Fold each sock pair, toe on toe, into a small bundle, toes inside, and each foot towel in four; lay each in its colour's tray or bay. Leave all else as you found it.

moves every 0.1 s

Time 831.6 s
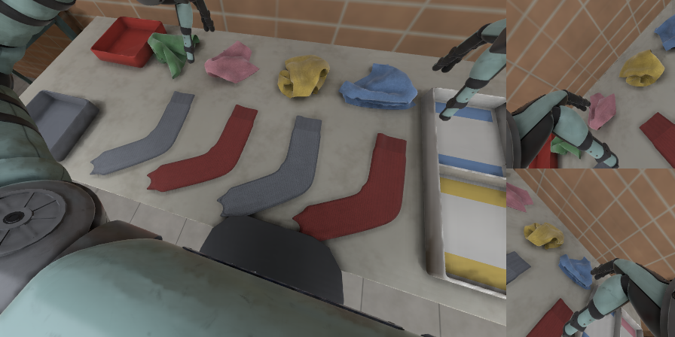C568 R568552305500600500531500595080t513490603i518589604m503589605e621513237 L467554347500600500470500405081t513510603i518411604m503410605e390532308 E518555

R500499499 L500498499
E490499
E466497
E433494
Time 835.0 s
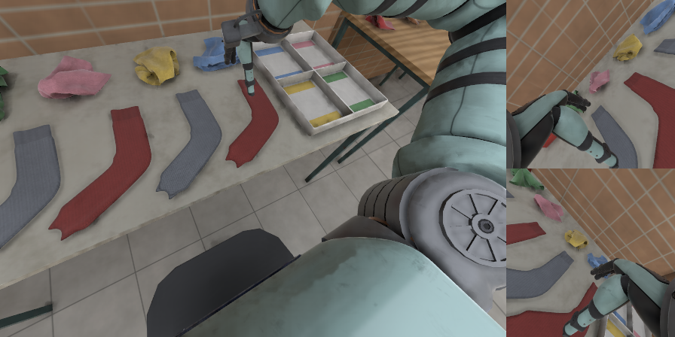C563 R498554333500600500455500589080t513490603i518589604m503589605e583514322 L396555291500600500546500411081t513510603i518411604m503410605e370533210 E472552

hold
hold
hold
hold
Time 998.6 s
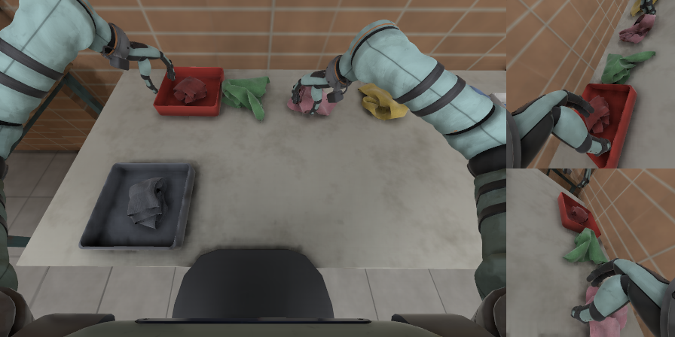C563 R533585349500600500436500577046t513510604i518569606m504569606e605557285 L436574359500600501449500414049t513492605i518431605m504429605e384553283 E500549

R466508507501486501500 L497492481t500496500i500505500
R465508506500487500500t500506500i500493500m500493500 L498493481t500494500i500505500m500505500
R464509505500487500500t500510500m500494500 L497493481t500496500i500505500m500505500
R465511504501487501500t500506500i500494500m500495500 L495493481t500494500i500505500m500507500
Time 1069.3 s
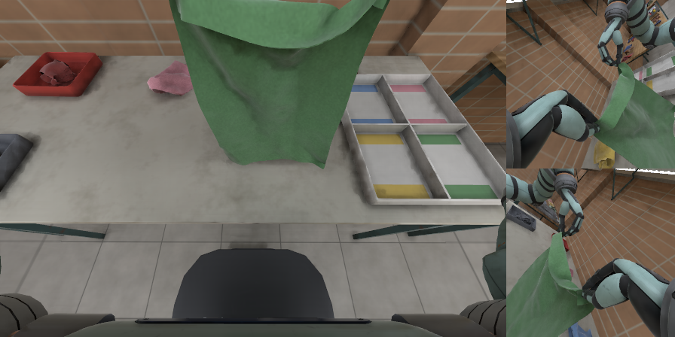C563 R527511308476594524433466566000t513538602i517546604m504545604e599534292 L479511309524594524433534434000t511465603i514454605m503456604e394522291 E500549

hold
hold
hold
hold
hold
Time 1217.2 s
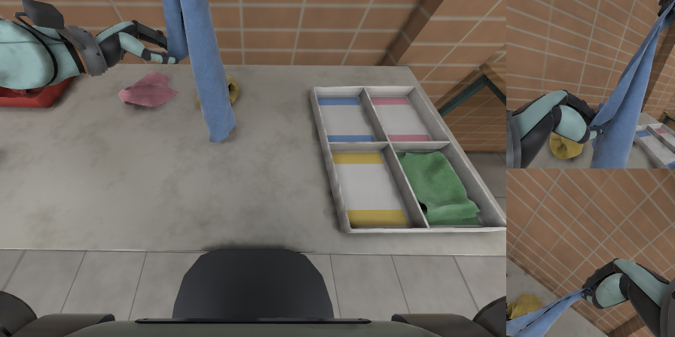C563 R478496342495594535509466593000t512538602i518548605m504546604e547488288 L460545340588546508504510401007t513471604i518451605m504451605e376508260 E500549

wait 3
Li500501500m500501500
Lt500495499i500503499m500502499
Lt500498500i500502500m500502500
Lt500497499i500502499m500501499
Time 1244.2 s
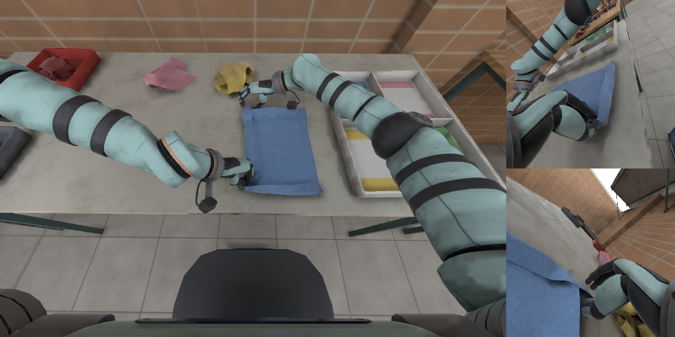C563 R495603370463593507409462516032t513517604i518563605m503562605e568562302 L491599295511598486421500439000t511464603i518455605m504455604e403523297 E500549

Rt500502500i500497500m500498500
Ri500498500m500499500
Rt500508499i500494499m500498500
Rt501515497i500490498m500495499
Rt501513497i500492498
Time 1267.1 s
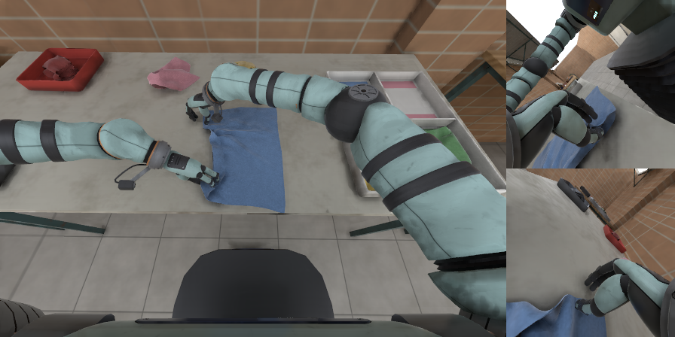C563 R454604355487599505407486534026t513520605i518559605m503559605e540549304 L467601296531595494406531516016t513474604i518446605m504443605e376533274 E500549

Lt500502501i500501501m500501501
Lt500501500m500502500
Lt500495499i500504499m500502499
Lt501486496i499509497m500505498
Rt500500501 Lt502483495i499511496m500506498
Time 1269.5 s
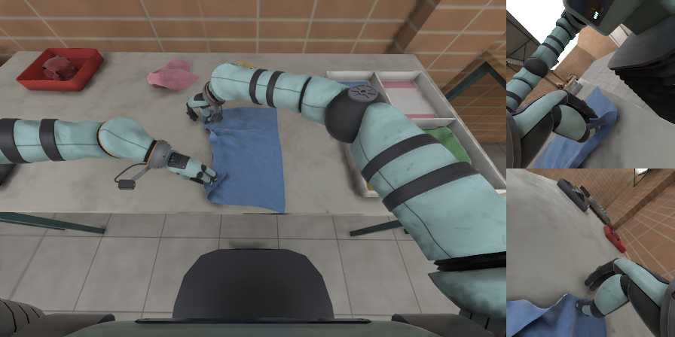C563 R455605356487599505407486534026t513520604i518559605m503559605e540550304 L467600296531595494406531516000t513464602i517453604m503452604e376533274 E500549

R502499502500502500500 L498490494
R501499503500502500500t499499501 L498490494
R501500503500502500500 L498490495
R501500504500502500500 L498489496
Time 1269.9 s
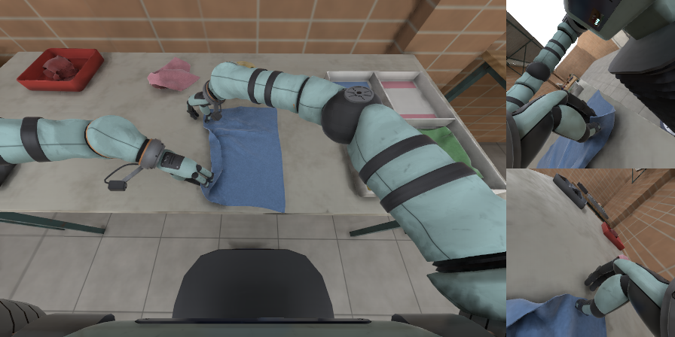C563 R455605358487599505408486537026t513521604i518559605m503559605e539550304 L466596294531595494406531516000t513464602i517453604m503452604e374531271 E500549

R501501504500502500500 L498490496
R501501504 L497490496
R501501503501502501500t499498501 L496492496
R501502503501503501500 L494497496t501488495
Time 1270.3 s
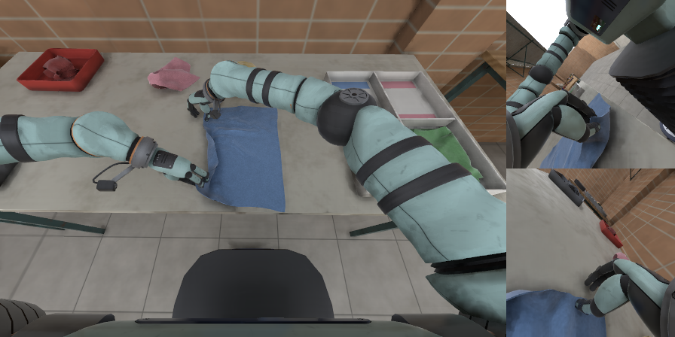C563 R454605360487599506409486540025t513521604i518559605m503559605e537550304 L464593293531595495406531516000t513464602i517453604m503452604e373528268 E500549

R501502503 L492500496499500499500
R501502503500502500500 L492501496
R500502504500503500500t498497500 L492501496500500499500
R500502504t497497500 L492500496500500499500
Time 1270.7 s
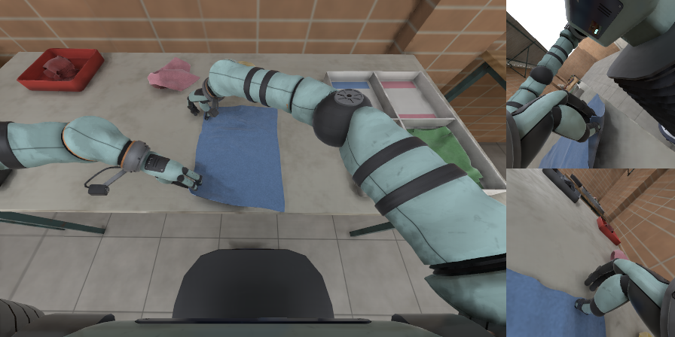C563 R454605362488599506411487543026t514520605i518559605m503559605e535550303 L460593291533594494407533516000t513464602i517453604m503452604e371529264 E500549

R501502503501502501500 L493500496
R502502503501503501500 L493501496500501499500
R502502503 L495500497
L498499499
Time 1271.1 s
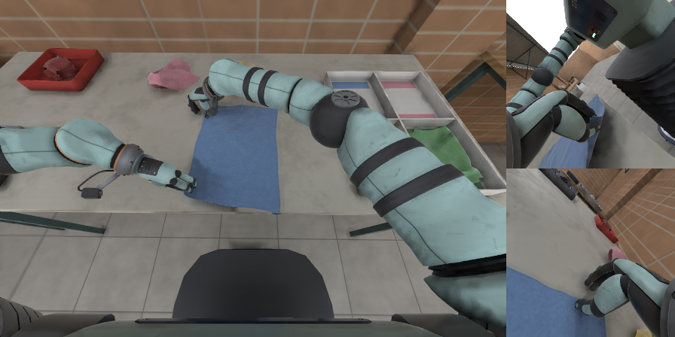C563 R454605364487599506412486545026t513520604i518559605m503559605e534551303 L457594290534594494408534517000t513464602i517453604m503452604e370528261 E500549

hold
hold
R501502499t497497500
hold
hold
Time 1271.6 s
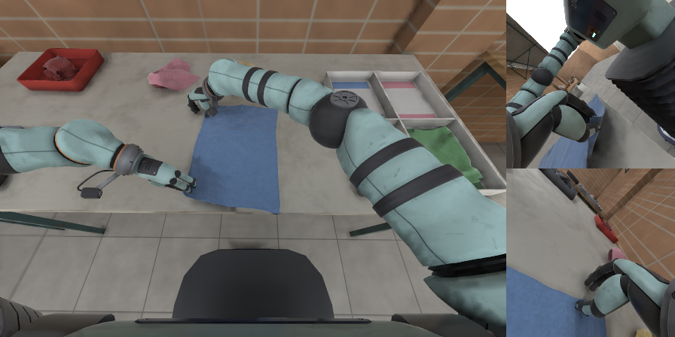C563 R454605364487599506412486545027t512520604i518559605m503559605e533551303 L457594290534594494408534517000t513464602i517453604m503452604e370528261 E500549

L501500500
Rt498498501
hold
hold
hold
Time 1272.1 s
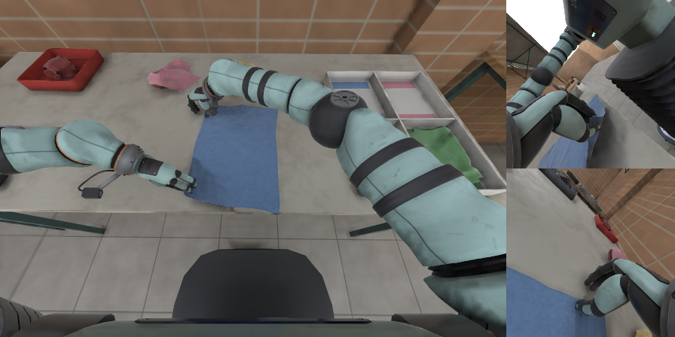C563 R454605364487599506412486545026t512520605i518559605m503559605e533551303 L457594290534594494408534517000t513464602i517453604m503452604e370529261 E500549

L499504498
L497509496500501500500
L496512495
L496512496500501500500
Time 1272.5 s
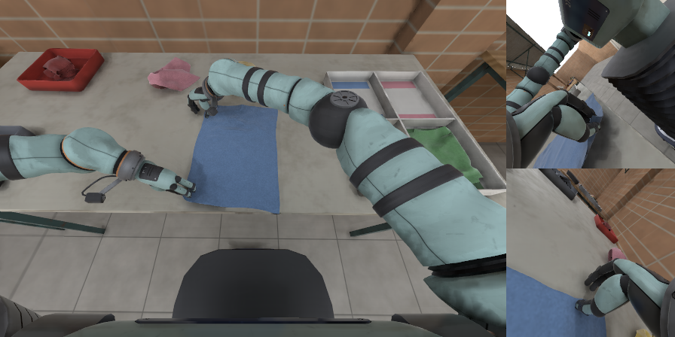C563 R454605364487599506412486545026t512520605i518559605m503559605e533551303 L455599289534594493408535518000t513464602i517453604m503452604e369530261 E500549

L496511496500502500500
L496510497
Rt499498500 L497505498t501493497i500507497m500502499
L498500499t500502501i500500499m500498501
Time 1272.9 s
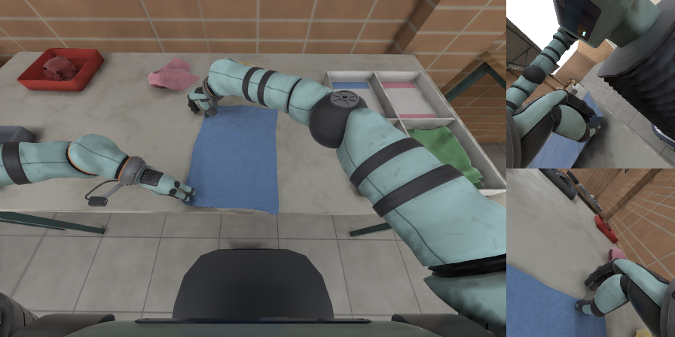C563 R454605364488599506412486545026t512520605i518559605m503559605e533551303 L454603288534594493408535519000t513464602i518453604m503452604e369532261 E500549

L498499499t499512502i500493501m500493501
R502501499 L497499500t499513502i500492501m500493501
R502496499 L493498499
R502489498 L489497498
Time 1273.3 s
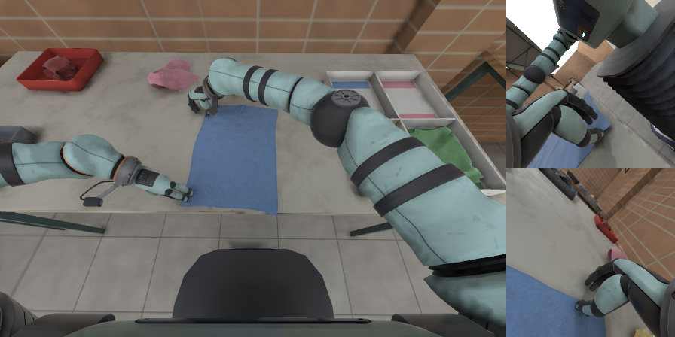C563 R454604363488599506412486545028t512519605i518559605m503559605e534550302 L451603287534594493408535519019t512476604i518445605m503445605e368531258 E500549

R501484497 L487497498t500501500
R503482496t501498500i500503500m500503500 L487497498t500502500i500498500m500498500
R513479489500502499500 L489490501500500503500t500506500i500494500m500494500
R524475480499505497500e536463509 L491482505501499505500t500503500i500497500m500497500
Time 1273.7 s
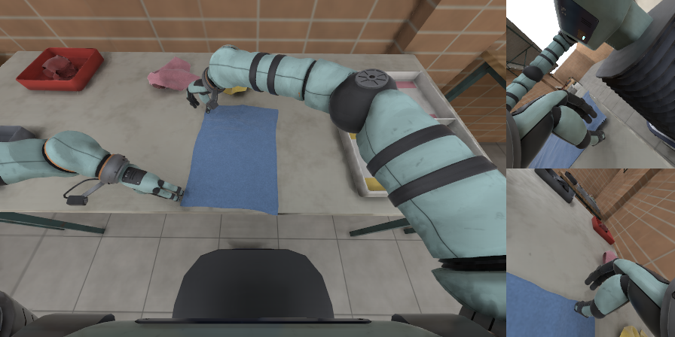C563 R458596360489599507413487547032t512517605i518562605m503561605e541544305 L445600288531595493407532519026t512480604i518441605m503441605e368528254 E500549

R531474475498506497500t500496500i500504500m500504500e536456506 L492478506501498506500t500507500i500493500m500493500
R532476474497505497500t500498500i500502500m500502500e533460500 L493478506501497506500t500509500i500492500m500492500
R531483474497504498500t500497500i500503500m500504500 L497477512501495505500
R531491474498504499500m500502500 L502475518500494504500
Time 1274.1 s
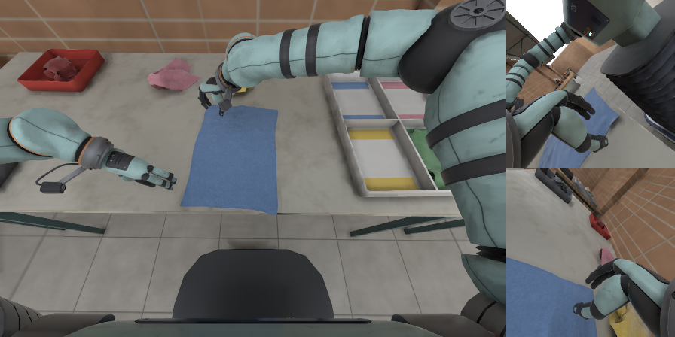C562 R471588350492600506417490554038t512514605i518565605m503565605e556525305 L442590293524597496404524513042t512488604i518434605m503433605e367524250 E500549

R532495474499504499500t500498500i500502500m500502500 L505473522500493504500
R532495475499504499500t500498500i500502500m500501500 L506472523500492504500
R532495476498504499500m500501500 L505472521501492503500
R532495477498503499500t500498500i500502500m500501500 L504473517501493503500
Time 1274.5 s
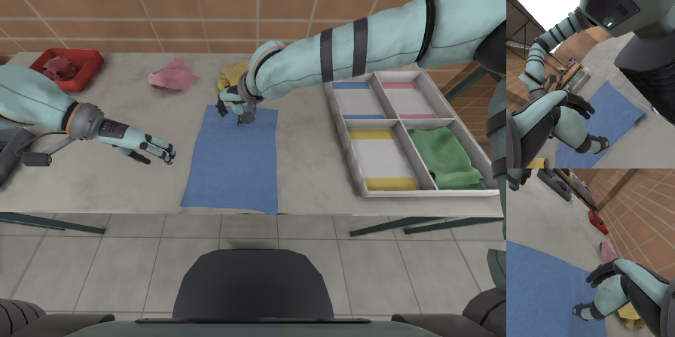C563 R483586340493600505420491559041t512512605i518566605m503566605e570516302 L444580302519598499402519504044t512489604i518433605m503433605e368521252 E500549

R531494476499503498500m500501500 L503483509
R530495475499504498500m500501500 L502494502
R530496476499504499500m500501500 L501498499500499500500
R530497477499504499500t501499500i500501500m500501500e526493486 L501499499
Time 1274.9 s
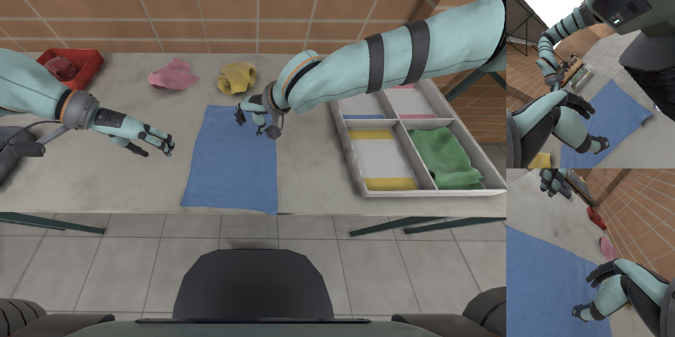C563 R498584329494600505424493564044t512511605i518568605m503568605e583513296 L444576305518598499402518500044t512489604i518433605m503433605e369521253 E500549

R532497478499504499500m500501500
R530497479499503499500
R519498486499502499500
hold
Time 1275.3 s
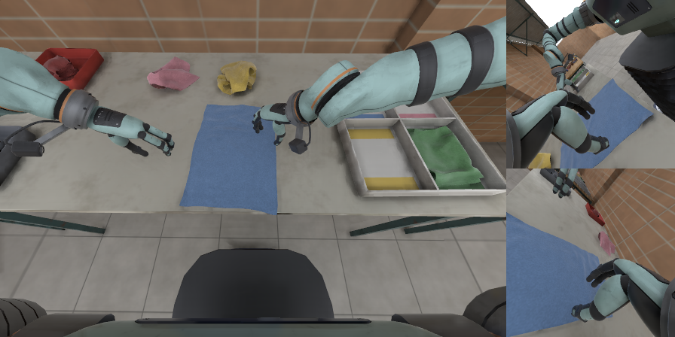C563 R507583322495600504426494567045t513511605i518568605m503568605e593511290 L444575305518598499402518500044t512489604i518433605m503433605e368521253 E500549

R501499499
hold
hold
hold
R502499499 L501498498
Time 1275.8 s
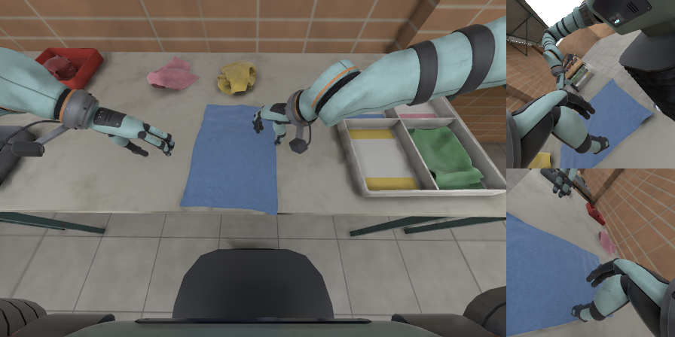C563 R507583322496600504426494567045t513511605i518568605m503568605e593510290 L444575305518598499402518500044t512489604i518433605m503433605e368521253 E500549

hold
hold
hold
B496502500
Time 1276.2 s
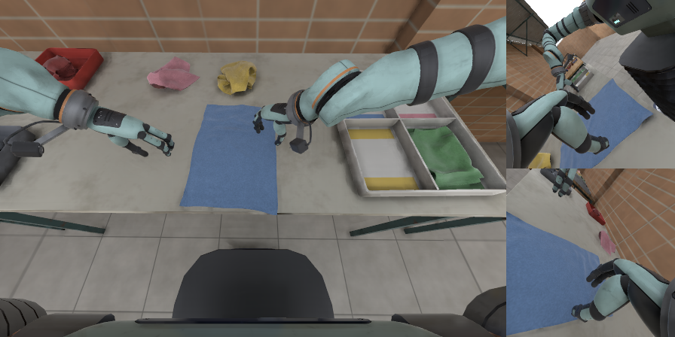C563 R508584322496600504426494567045t513511605i518568605m503568605e593510290 L444575304518598499402518500044t512489604i518433605m503433605e368520252 E500549

B486509500
B474518501
B465523501
B463524501
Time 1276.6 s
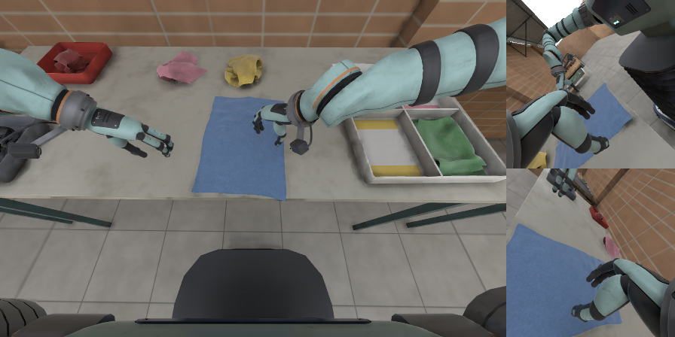C563 R508583321496600504426494567045t513511605i518568605m503568605e595510291 L444575304518598500402518500044t512489604i518433605m503433605e370520253 E500549

B469520501
B481513501
hold
R505503506
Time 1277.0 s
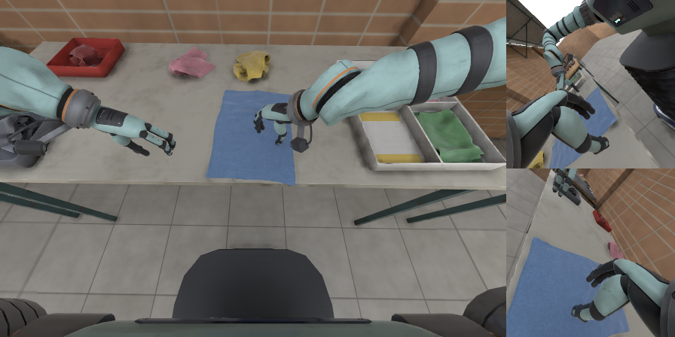C562 R508584323496600504426494567045t513511605i518568605m503568605e594511291 L445576305518598499402518500044t512489604i518433605m503433605e369521255 E500549

hold
hold
hold
hold
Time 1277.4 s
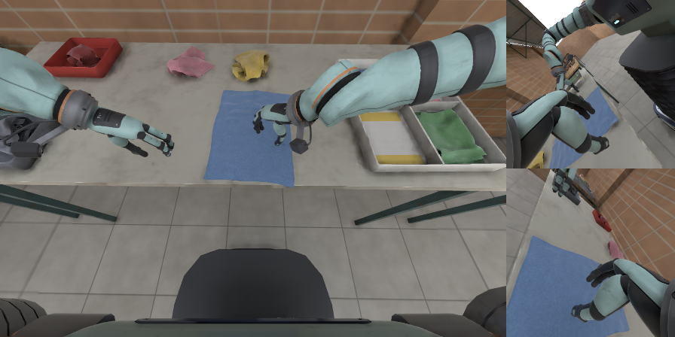C563 R508583322496600504426494567045t513511605i518568605m503568605e593510290 L444575304518598500402518500044t512489604i518433605m503433605e369521253 E500549

hold
hold
hold
hold
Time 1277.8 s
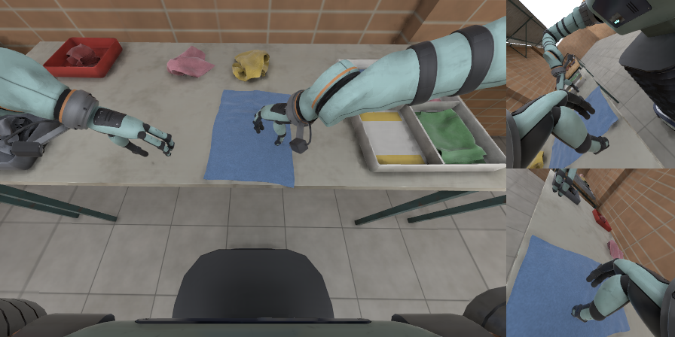C563 R508584322496600504426494567045t513511605i518568605m503568605e593511290 L444575304518598499402518500044t512489604i518433605m503433605e368520252 E500549

L501498498
L505496499501500498500
L513492502502500493500
L522488505504499489500
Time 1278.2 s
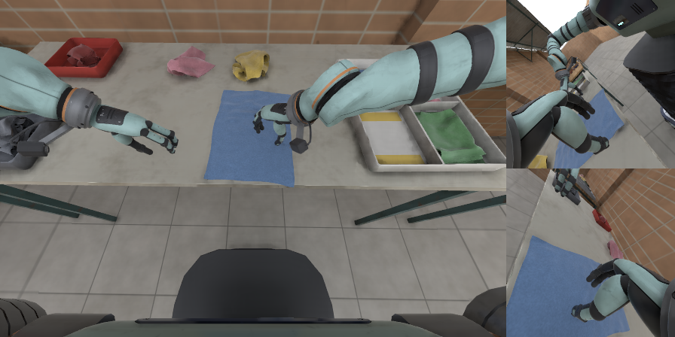C563 R508584322496600504426494567045t513511605i518568605m503568605e593511290 L448573306525597501403525500044t512489604i518433605m503433605e369521253 E500549

L529483507505497485500
L534478510506495481500e503501511
L536475513506491480500e504501513
L535474517506487480500e504504514
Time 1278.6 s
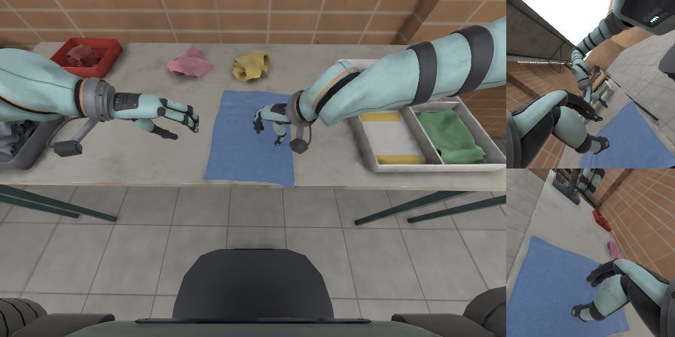C563 R508584322496600504426494567045t513511605i518568605m503568605e593511290 L462565310546588511412547495044t512489604i518433605m503433605e370522258 E500549

L531476521504484482500e505505516
L525482523501480486500e506503516
L518491523498478491500e505504515
L512502521495477497500e505505516
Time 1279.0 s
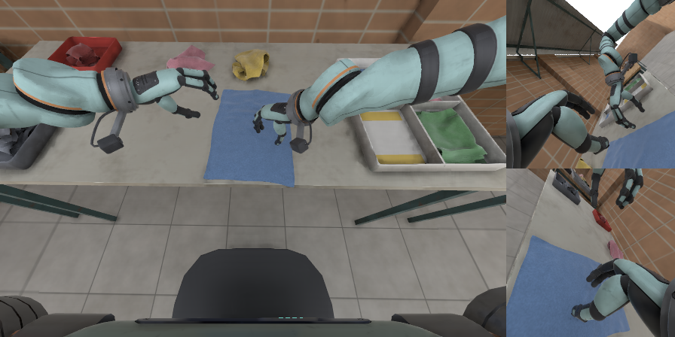C563 R508583322496600504426494567045t513511605i518568605m503568605e593510290 L473558320558577527428563472044t512489604i518433605m503433605e372522264 E500549

L506513515492478504500e507506517
L501524506488481510500e507506516
L497531497486485515500e508505516
L495532488486489518500e508502515
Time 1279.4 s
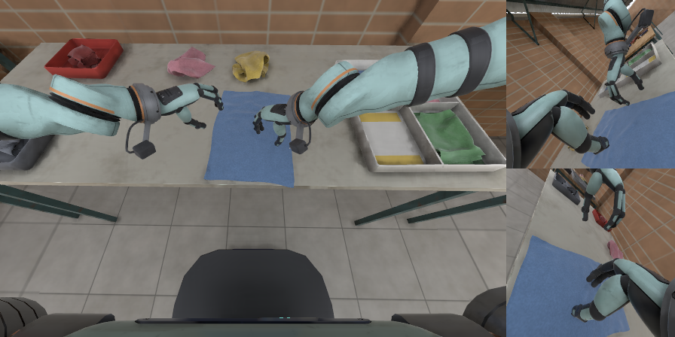C563 R508584322496600504426494567045t513511605i518568605m503568605e593511290 L474569325539588527433547443044t512489604i518433605m503433605e375525271 E500549

L493531481486494519500e508501513
L492527479486498518500e506501511
L493520479488500516500e507499510
L494515481490501513500e507500509
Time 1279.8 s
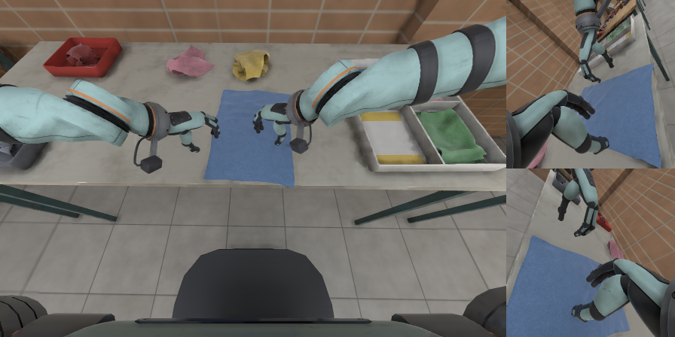C563 R508584322496600504426494567045t513511605i518568605m503568605e593511290 L469582314510599508427513433044t512489604i518433605m503433605e378525275 E500549

L496508486493501509500e505501507
L498504492
hold
hold
